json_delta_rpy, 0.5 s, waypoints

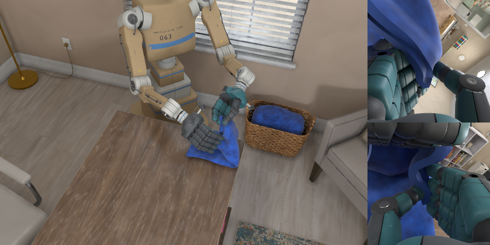R 857 -141 871, 83 46 -32, 56 -68 48, 0, tips 0 -18 180, 43 6 183, 14 6 183, -14 6 183, -43 6 183. L 829 -84 964, 56 -77 -30, 64 18 75, 0, tips 0 17 180, 43 -10 184, 14 -10 184, -14 -10 184, -43 -10 184. Camera 1728 -751 2145, -61 31 -73, 45 89 0

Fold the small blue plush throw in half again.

{"right": {"position": {"x": 2.5, "y": -13.0, "z": 3.7}, "rotation": {"roll": -8.3, "pitch": -3.4, "yaw": 4.4}, "thumb": {"thumb_x": 0.0, "thumb_y": 24.2, "thumb_z": -11.8}, "index": {"index_x": 0.0, "index_y": -10.9, "index_z": -5.0}, "middle": {"middle_x": 0.0, "middle_y": -10.9, "middle_z": -5.0}, "ring": {"ring_x": 0.0, "ring_y": -11.0, "ring_z": -5.0}, "little": {"little_x": 0.0, "little_y": -10.9, "little_z": -5.0}}, "left": {"position": {"x": -17.2, "y": -1.9, "z": -14.9}, "rotation": {"roll": 6.6, "pitch": -4.1, "yaw": -6.6}, "thumb": {"thumb_x": 0.0, "thumb_y": -12.9, "thumb_z": -4.9}, "index": {"index_x": 0.0, "index_y": 6.5, "index_z": -3.2}, "middle": {"middle_x": 0.0, "middle_y": 7.0, "middle_z": -2.7}, "ring": {"ring_x": 0.0, "ring_y": 7.0, "ring_z": -2.7}, "little": {"little_x": 0.0, "little_y": 6.5, "little_z": -2.7}}}
